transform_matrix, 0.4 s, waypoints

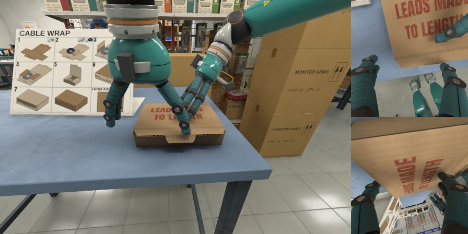R 497 -201 920, 7 58 -81, -91 37 19, 121, tips 0 -70 146, 12 67 148, -12 70 146. L 422 -87 937, 19 -7 -98, -58 -81 -6, 126, tips 0 75 145, 12 -74 147, -12 -74 147. Base. Head -25 27. Camera 191 -39 1066, 81 -38 -46, -42 -91 0
right matrix: -0.414 -0.908 0.068 0.497 -0.722 0.373 0.583 -0.201 -0.555 0.192 -0.809 0.920; gripper: 0.121; thumb: 0.000 -0.070 0.146; index: 0.012 0.067 0.148; middle: -0.012 0.070 0.146
left matrix: 0.790 -0.582 0.193 0.422 -0.581 -0.811 -0.067 -0.087 0.196 -0.059 -0.979 0.937; gripper: 0.126; thumb: 0.000 0.075 0.145; index: 0.012 -0.074 0.147; middle: -0.012 -0.074 0.147
base: 0.000 0.000 0.000
head: -0.435 0.473

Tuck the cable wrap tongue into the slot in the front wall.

right matrix: -0.430 -0.900 0.073 0.494 -0.712 0.388 0.585 -0.198 -0.555 0.199 -0.808 0.920; gripper: 0.126; thumb: 0.000 -0.071 0.146; index: 0.012 0.072 0.146
left matrix: 0.790 -0.582 0.194 0.433 -0.581 -0.811 -0.068 -0.087 0.197 -0.059 -0.979 0.917; thumb: 0.000 0.075 0.146; middle: -0.012 -0.075 0.147
